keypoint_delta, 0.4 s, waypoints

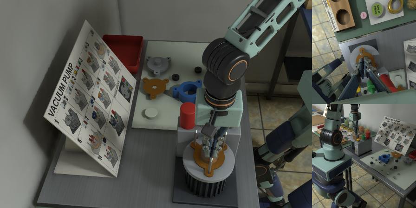R 121 687 491, 0 100 0, -99 0 10, 3. Base. Camera 873, -2 73 69, 100 2 0

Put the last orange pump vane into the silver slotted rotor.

R500502500496500500504500500 B500500500
